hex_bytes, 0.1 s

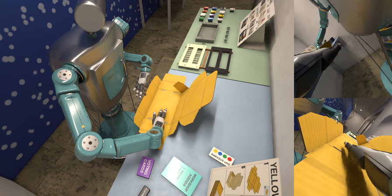R -34 848 512, -7 95 30, 40 -25 88, 31, tips 55 104 74, 27 144 96, 4 156 98. L -128 856 804, -5 95 -32, 19 32 93, 28, tips 56 -104 75, 27 -144 97, 4 -151 106. Base. Camera 1590, -8 75 65, 99 11 0

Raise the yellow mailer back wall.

8088097EC800800800D5A8008008008008008008008008007EC7FC7FD800800800B3C800800800800800800800800800800800800
